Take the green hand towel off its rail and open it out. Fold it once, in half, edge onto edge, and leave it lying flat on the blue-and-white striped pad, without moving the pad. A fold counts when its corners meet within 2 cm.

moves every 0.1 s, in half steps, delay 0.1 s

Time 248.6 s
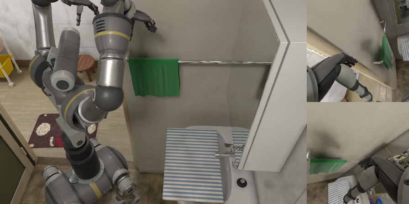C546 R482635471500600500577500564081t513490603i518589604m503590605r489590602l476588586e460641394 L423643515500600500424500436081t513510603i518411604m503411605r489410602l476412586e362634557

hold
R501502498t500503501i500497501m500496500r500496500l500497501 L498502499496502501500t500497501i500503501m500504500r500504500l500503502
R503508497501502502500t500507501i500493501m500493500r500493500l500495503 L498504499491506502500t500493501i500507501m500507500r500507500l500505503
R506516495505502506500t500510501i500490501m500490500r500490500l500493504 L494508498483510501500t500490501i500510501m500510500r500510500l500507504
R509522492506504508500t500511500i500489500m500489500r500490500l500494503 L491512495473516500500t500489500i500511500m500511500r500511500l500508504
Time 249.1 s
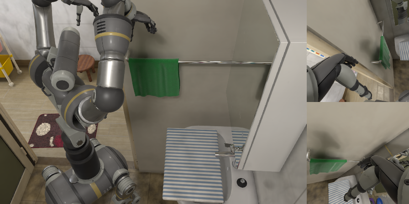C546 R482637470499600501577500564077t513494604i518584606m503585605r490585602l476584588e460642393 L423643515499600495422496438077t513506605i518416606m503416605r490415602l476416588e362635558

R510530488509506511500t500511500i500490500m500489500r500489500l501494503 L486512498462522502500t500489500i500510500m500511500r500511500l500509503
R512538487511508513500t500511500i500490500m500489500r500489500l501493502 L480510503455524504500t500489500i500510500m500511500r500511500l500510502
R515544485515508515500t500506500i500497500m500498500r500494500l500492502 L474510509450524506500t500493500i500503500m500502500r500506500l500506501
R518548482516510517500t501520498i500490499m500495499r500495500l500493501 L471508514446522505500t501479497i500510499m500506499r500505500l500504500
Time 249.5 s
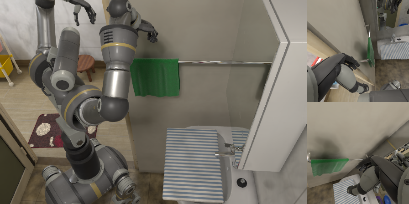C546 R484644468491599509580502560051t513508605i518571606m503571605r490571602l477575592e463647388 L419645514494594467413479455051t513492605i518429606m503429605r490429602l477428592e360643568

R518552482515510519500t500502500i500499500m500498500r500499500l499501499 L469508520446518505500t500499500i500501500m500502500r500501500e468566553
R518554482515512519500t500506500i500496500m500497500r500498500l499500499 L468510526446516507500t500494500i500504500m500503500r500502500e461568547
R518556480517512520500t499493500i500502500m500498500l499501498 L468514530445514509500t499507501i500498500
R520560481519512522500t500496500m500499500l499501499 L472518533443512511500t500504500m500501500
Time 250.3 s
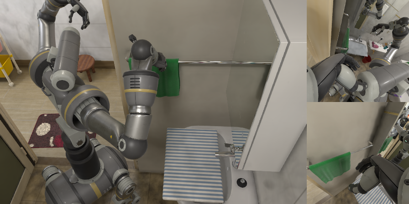C546 R491669461465585540587515546044t513512604i518568605m503568605r490568602l477568592e476679375 L406652524473539412415448503044t513489604i518432605m503432605r490432602l477430592e345675587

R522580488525516534500 L500576535449498527500e439574501
R521582492525516534500 L507590533452498530500e445564495
R520582495525516536500e507648527 L508602529453498532500e455560491
R521582500526516539500e489640530 L512614524455500535500e463552491
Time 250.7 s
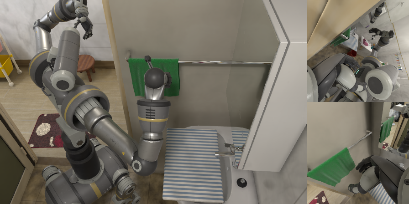C546 R496685459452564560587528540044t513512604i518568605m503568605r490568602l477569592e482711377 L406668532470497405426437525044t513489604i518432605m503432605r490432602l477430592e333691588

R520580502526514539500e475632530 L511620518457500535500
R519576506525512536500 L507622510459502534500
R520574510525510534500 L503620503459502534500
R520572516525508534500 L498620499460504532500
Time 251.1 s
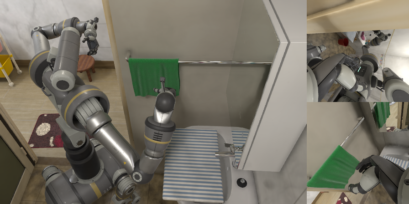C546 R500701460444536575581545539044t513512604i518568605m503568605r490568602l477569592e478739384 L408693535476459412444432547044t513489604i518432605m503432605r490432602l477430592e327702586

R519570520524506534500 L492618491458504530500
R521570523524506534500 L488616484456504529500
R519570526524506534500 L486612477454504528500
R520570531524506534500 L483610472453502526500e526550503
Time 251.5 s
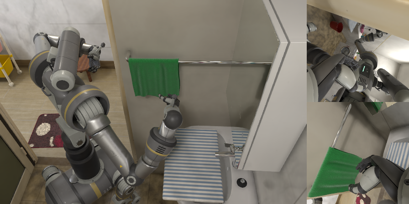C546 R504716465442506582569556545044t513512604i518568605m503568605r490568602l477569592e468758391 L407717534487428432461440570044t513489604i518432605m503432605r490432602l477430592e327711586

R521572535522506533500 L483606464451502525500e532556503
R522572540522504531500 L486600456449502525500e540572499
R521570543522504531500 L494596450449500525500e548588491
R520570547520504531500 L503590445449500525500e555598483
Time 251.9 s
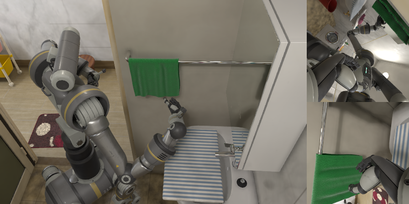C546 R509730473447478582556563553044t513512604i518568605m503568605r490568602l477569592e458770399 L404739526502407463471464589044t513489604i518432605m503432605r490432602l477430592e334724586

R519568549518502530500 L520582437450502523500e565608471
R519566551516502530500 L536576433448502522500e572614454
R517560549515502527500 L554566434450500521500e573612442
R514554546514502525500 L568554438453500520500e574602432
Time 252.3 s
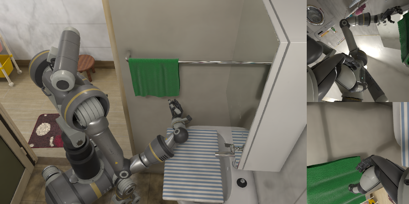C546 R513744484456456578543566561044t513512604i518568605m503568605r490568602l477569592e452777410 L410756514519402501475496597044t513489604i518432605m503432605r490432602l477430592e347747580

R513548541512500522500 L582542447456500516500e573588427
R512542537511500520500 L594530456458500515500e574572425
R511538532509502519500 L601520467458502515500e571558427
R510532530507502519500 L607510477457502513500e570548429
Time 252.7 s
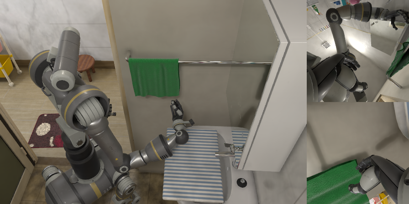C546 R516754492464442574532567568044t513512604i518568605m503568605r490568602l477569592e450781419 L429765504530410532474525593044t513489604i518432605m503432605r490432602l477430592e363767564

R509528526508500517500 L609504483457500511500e568538430
R508528521508500515500 L608498485459500511500e566528431
R507522519506500514500 L598494491462500510500e560518436
R506518516505500512500 L587494494467500507500
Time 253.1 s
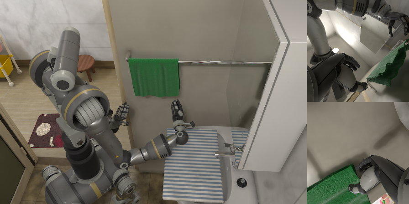C546 R518759497472434570524566572044t513512604i518568605m503568605r490568602l477569592e449782425 L452766501536427558472550582044t513489604i518432605m503432605r490432602l477430592e378775549

R504514514504500509500 L568496497473500507500
R504510509502500507500 L544496498482500505500
R503504505 L523496498491502504500
hold
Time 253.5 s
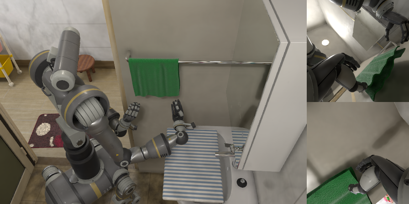C546 R520762500476431568520565573044t513512604i518568605m503568605r490568602l477569592e449782428 L465766501539440570469563571044t513489604i518432605m503432605r490432602l477430592e387777539

L502500501500500500500
hold
hold
R499498502 L499496504
R498496508 L501492513
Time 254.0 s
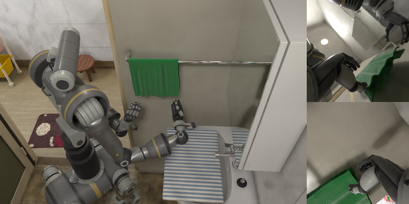C546 R520762500476431568520565573044t513512604i518568605m503568605r490568602l477569592e449782429 L466765501539440570469563571044t513489604i518432605m503432605r490432602l477430592e387777538

R498494514 L504488522
R499494518 L507486527
R499494518 L506484529
R497492518 L504482528e500488527
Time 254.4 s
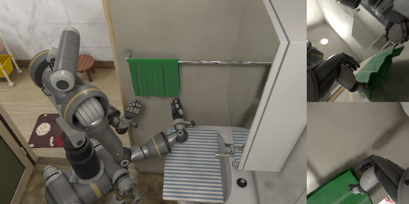C546 R519761503476431568520565573044t513512604i518568605m503568605r490568602l477569592e449782430 L466763505539440570469563571044t513489604i518432605m503432605r490432602l477430592e387776541

R497490518 L505480526
R497488518e502500501 L505480524
R497482512e508496486 L503478518
R499474504e510496480 L500476506
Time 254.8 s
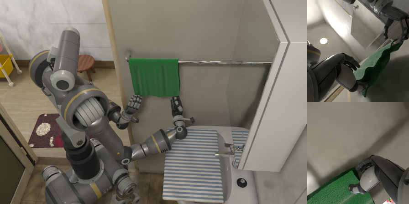C546 R519759506476431568520565573044t513512604i518568605m503568605r490568602l477569592e450782431 L468759511539440570469563571044t513489604i518432605m503432605r490432602l477430592e386774546

R501476498e508496486 L500478500
R501482498 L500484500
R500490500 L500490500
hold
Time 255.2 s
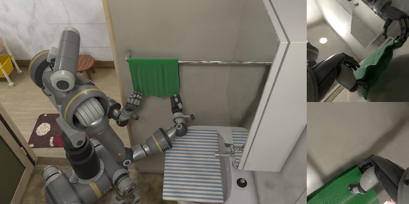C546 R519754507476431568520565573044t513512604i518568605m503568605r490568602l477569592e451782428 L468755512539440570469563571044t513489604i518432605m503432605r490432602l477430592e386773549

hold
hold
hold
hold
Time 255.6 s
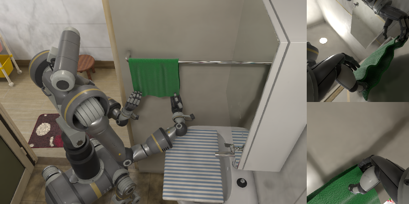C546 R519754507476431568520565573044t513512604i518568605m503568605r490568602l477569592e452782428 L468754512539440570469563571044t513489604i518432605m503432605r490432602l477430592e386773549

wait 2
Rt500501500i500499500r500499500l500499500 Lt500499500i500501500r500501500l500501500
Rt500504500i500496500m500496500r500496500l500496500 Lt500496500i500504500m500504500r500504500l500505500
Rt500505500i500495500m500495500r500495500l500495500 Lt500495500i500505500m500505500r500505500l500506500
Rt500505500i500495500r500495500l500495500 Lt500495500i500505500m500505500r500505500l500506500
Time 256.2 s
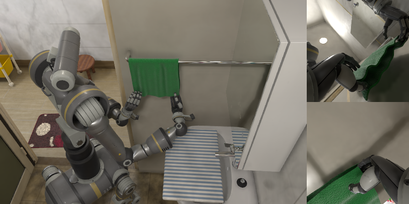C546 R519754507476431568520565573040t513513604i518566605m503566605r490566602l477567592e452782428 L468754511539440570469563571040t513487604i518434605m503434605r490434602l477433592e386773549

Rt500504500i500495500m500495500r500495500l500495500 Lt500496500i500505500m500505500r500505500l500506500
Rt500504500i500495500m500495500r500495500l500495500 Lt500496500i500505500m500505500r500505500l500505500
Rt500504500i500495500r500495500l500495500 Lt500496500i500505500m500505500r500505500l500505500
Rt500504500i500495500m500495500r500495500l500495500 Lt500496500i500505500m500505500r500505500l500505500
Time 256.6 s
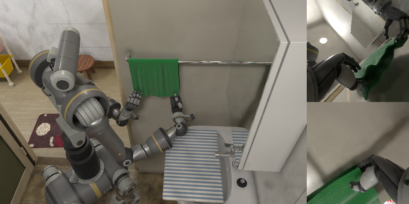C546 R519754507476431568520565573029t513518604i518559605m503560605r490560602l477561592e452782428 L468754511539440570469563571029t513482604i518441605m504441605r490441602l477440592e386773549

Rt500504500i500495500m500495500r500495500l500495500 Lt500496500i500505500m500505500r500505500l500505500
Rt500504500i500495500r500495500l500495500 Lt500496500i500505500m500505500r500505500l500505500
Rt500504500i500495500m500495500r500495500l500495500 Lt500496500i500505500m500505500r500505500l500505500
Rt500504500i500494500m500495500r500495500l500495500 Lt500496500i500505500m500505500r500505500l500505500
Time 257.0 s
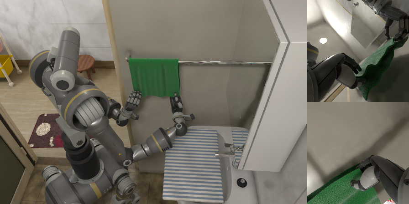C546 R519754507476431568520565573019t513523605i518553605m504555605r490554602l477555592e452782428 L468754511539440570469563571018t513478604i518447605m504447605r490447602l477446592e386773549

Rt500504500i500494500m500495500r500495500l500495500 Lt500496500i500506500m500505500r500505500l500505500
Rt500505500i500494500m500495500r500494500l500495500 Lt500495500i500506500m500505500r500505500l500505500
Rt499505500i500494500m500495500r500494500l500495500 Lt500495500i500506500m500505500r500505500l500505500
Rt499505500i500494500m500495500r500494500l500495500 Lt499495500i500506500m500505500r500505500l500505500
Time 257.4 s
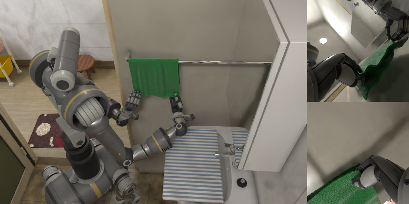C546 R519754507476431568520565573007t513528605i518547606m504549605r490547603l476548592e452782428 L468754511539440570469563571007t513473605i518453606m504453605r490453602l477452592e386773549

Rt500505500i500494499m500495500r500494500l501495500 Lt499495500i500506499m500505500r500506500l500505500
Rt500505500i500494498m500495500r500494500l501495500 Lt500495500i500506498m500505500r500506500l500505500
Rt500507499m500495500l501495500 Lt500494500m500505500r500505500l500504500
Rt500508499m500494499 Lt500492499m500505499
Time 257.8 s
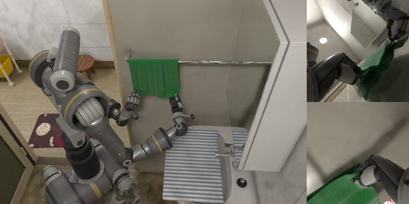C546 R519754507476431568520565573000t512530605i518543606m503543606r489540603l477542592e452782428 L468754511539440570469563571000t512470605i518457606m503457606r489459603l477458592e386773549

Rt501514495i499493497m500497498l500498500 Lt501485495i499507497m500504497
Rt504530486i498484493m501492495 Lt504469485i498516492m501509494
Rt507542473i496476487m501488492 Lt507458473i497524487m502513492
Rt507542472i497475486 Lt507458472i497525487m501514492
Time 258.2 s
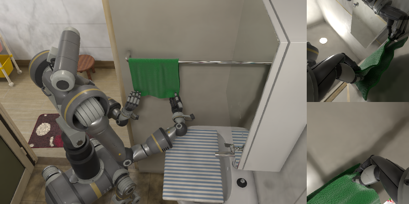C546 R519754507476431568520565573000t512532605i518543606m503543606r490538603l477540592e452782428 L468754511539440570469563571000t512468605i518457605m503458606r490461603l477460592e386773549

hold
hold
Li497524486
hold
hold
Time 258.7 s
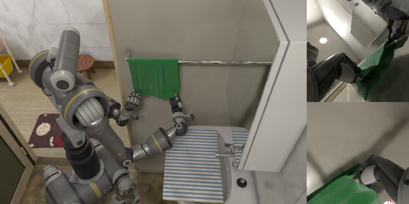C546 R519754507476431568520565573000t512533605i518542605m504543606r490538603l477540592e452782428 L468754511539440570469563571000t512467605i518458605m504458606r490461603l477460592e386773549

R500494492498502499500 L501496496498502501500
R501488482494504498500 L499488489496506501500
R503478461488506499500 L499476475493510502500
R503464445480508498500 L500466463490516505500
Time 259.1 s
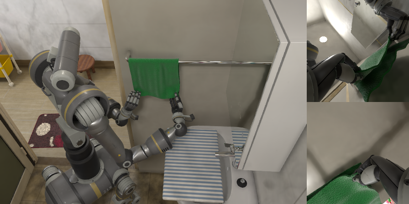C546 R519752504477433571522567571000t512534605i518542605m504543606r490538603l477540592e451781426 L468752510542442570471564571000t512467605i518458605m504458606r490461603l477460592e386773548

R505452426473510499500 L499454452488522507500e509496498
R506444414470512497500 L500446444485526508500e515496498
R504442407467514499500 L501440440485530508500
R502442405468514501500 L503440438485532508500
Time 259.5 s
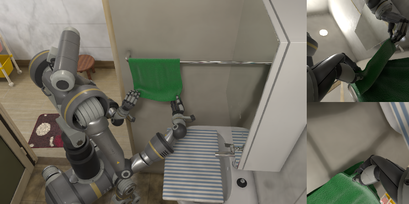C546 R520742488483450585528580553000t512534605i518542605m504543606r490538603l477540592e454776409 L468743499556452567479570568000t512467605i518458605m504458606r490461603l477460592e388773548

R500440404472516504500e503452418 L503442440484532506500
R499444404478518504500 L504446443484532504500
R495448401482518503500 L506448443485530502500m501514492e535494481
R491450400486520504500 L507450446485530502500
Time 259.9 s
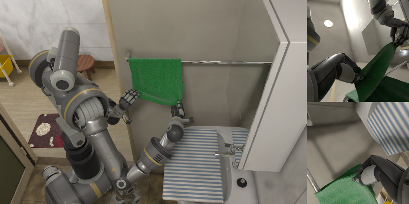C546 R520730467496467594531589533000t512534605i518542605m504543606r490538603l477540592e454766390 L470731486573462557492577563000t512467605i518458605m504458606r490461603l477460592e393772544

R489452401488522505500 L511452447485530500500
R487452401491522504500 L511452447485530500500
R487452401493522504500 L512454445487528501500
R487454401493524504500 L514454446487528501500e540486470
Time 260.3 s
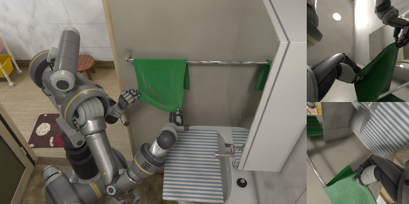C546 R518720446513475596532593520000t512534604i518542605m504543606r490538603l477540592e448761380 L472720474584468544504584554000t512467605i518458605m503458606r490461603l477460592e400771538

R485452402494524507500 L515452446485528502500e542484468
R483452401494524507500 L516452444485528502500e542484464
R482452403494524507500 L519452443484528504500e539484459
R482450405494524507500 L520452443486530504500
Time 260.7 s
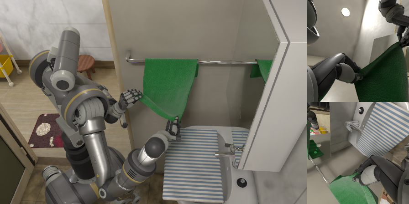C546 R515710424531481593530595509000t512534604i518542605m504543606r490538603l477540592e444757374 L476710461592473529513589543000t511466605i518458605m503458606r490461603l477460592e409768530

R481446407494524507500 L521446448484530504500
R479442415496526505500 L526442453482530505500
R481436443499524504500 L530436475480530505500e544460484
R484432477501522502500 L532432505477528502500e553440517
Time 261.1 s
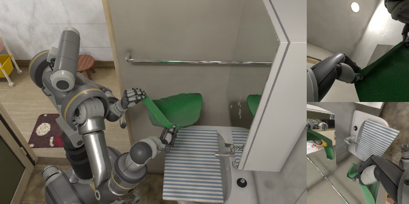C546 R511698405549486586527596501000t511535604i518542605m504543606r490538603l477540592e443750369 L481699450597479510518594528000t511466605i518458605m503458606r490461603l477460592e417764521

R490434507501518502500 L530432532475522501500e552432538
R493438523502514501500 L528438541477516502500e542434543
R496452522504510499500 L521452535483510501500e529446537
R497468516502506499500 L514468525489506501500e518462526
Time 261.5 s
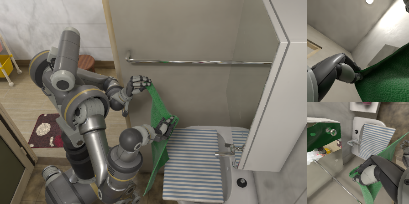C546 R509684406559485579526597499000t511535604i518542605m504543606r490539603l477540592e448741365 L488685456598480499520598508000t511466605i518458605m503458606r490461603l477460592e427750527

R497484510 L508484515494504500500e509482513
R499494504501502498500 L503494505e503494505
hold
R501500502500500500500
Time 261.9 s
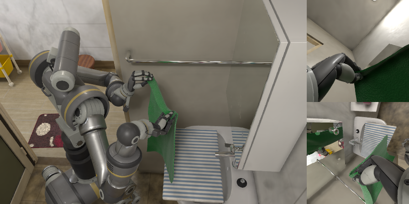C546 R509681407561484578527596499000t511535604i518542605m504543606r490539603l477540592e450738364 L489681458598481497520598504000t511466605i518458605m503458606r490461603l477460592e430745530

hold
hold
hold
hold
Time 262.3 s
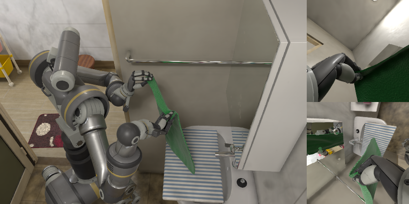C546 R509681407561484578526596499000t511535604i518542605m504543606r490539603l477540592e450738364 L489681458598481497520598504000t511466605i518458605m503458606r490461603l477460592e430745530

hold
hold
hold
hold
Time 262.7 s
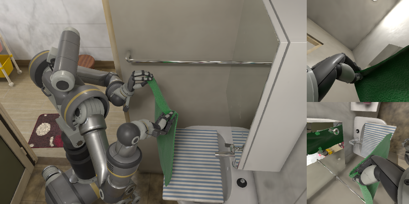C546 R509681407561484578526596499000t511535604i518542605m504543606r490539603l477540592e450738364 L489681458598481497520598504000t511466605i518458605m503458606r490461603l477460592e430745530

hold
hold
hold
hold
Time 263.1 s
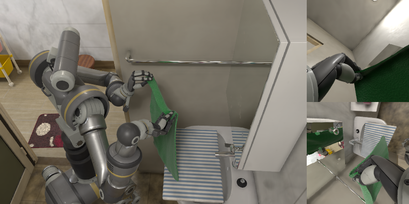C546 R509681407561484578526596499000t511535604i518542605m504543606r490539603l477540592e450738364 L489681458598481497520598504000t511466605i518458605m503458606r490461603l477460592e430745530

hold
hold
hold
hold
